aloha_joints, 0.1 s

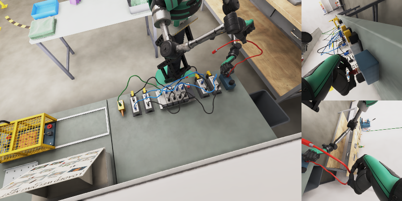R joints 61 31 -27 92 93 -88 -89, 527 -83 423, 57 36 -74, -53 85 1, 0, tips 17 38 108, 19 53 109, 7 46 62, -10 43 56, -22 42 51. L joints 41 30 -71 74 -28 26 -8, 538 -28 80, 82 -49 -28, 51 86 0, 2, tips 16 -34 106, 18 -57 109, 6 -45 62, -10 -43 56, -22 -42 51. Torso joints 370. Base. Camera 705 -821 992, -40 23 -89, 65 75 -9
[0.723, 0.531, -1.240, 1.290, -0.487, 0.447, -0.145, 0.02, 0.016, -0.034, 0.106, 0.018, -0.057, 0.109, 0.006, -0.045, 0.062, -0.010, -0.043, 0.056, -0.022, -0.042, 0.051, 1.073, 0.535, -0.478, 1.613, 1.622, -1.542, -1.548, 0.00, 0.017, 0.038, 0.108, 0.019, 0.053, 0.109, 0.007, 0.046, 0.062, -0.010, 0.043, 0.056, -0.022, 0.042, 0.051, 0.370, 0.000, 0.000, 0.000]

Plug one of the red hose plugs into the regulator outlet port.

[0.721, 0.526, -1.236, 1.284, -0.486, 0.450, -0.150, 0.00, 0.016, -0.050, 0.095, 0.022, -0.041, 0.097, 0.006, -0.044, 0.063, -0.010, -0.042, 0.056, -0.022, -0.042, 0.051, 1.071, 0.537, -0.476, 1.617, 1.623, -1.542, -1.546, 0.00, 0.018, 0.048, 0.102, 0.021, 0.043, 0.103, 0.007, 0.046, 0.062, -0.011, 0.043, 0.056, -0.021, 0.042, 0.050, 0.370, 0.000, 0.000, 0.000]
